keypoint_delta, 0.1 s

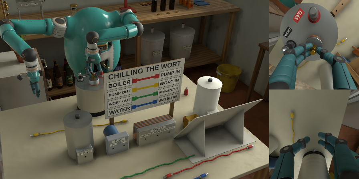R -524 904 1325, 0 100 0, -49 0 87, 21, tips 0 -20 146, 12 19 147, -12 18 146. L -218 849 1444, -3 100 2, 90 3 -44, 8, tips 0 13 145, 12 -12 146, -12 -13 146. Base. Camera 1877, 1 55 84, 100 -2 0

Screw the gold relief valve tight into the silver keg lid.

R500501500501499495497499503t500500500i500500500m500500500 L497500499493500498514500500t500487495i500510496m500511496 B500500500
